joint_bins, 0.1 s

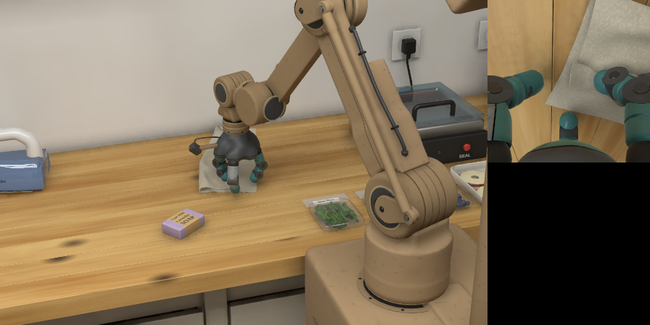R joints 70 36 139 0 90 45, 216 -501 31, 0 0 -100, -42 -91 0, 56, tips 0 -38 120, 33 19 120, -33 19 119. Torso joints 52. Camera 590 1119 885, -21 -87 -44, -97 25 -4

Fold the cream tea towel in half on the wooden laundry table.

128 127 128 128 128 128 108 128 128 128 128 128 128 128 128 128 128
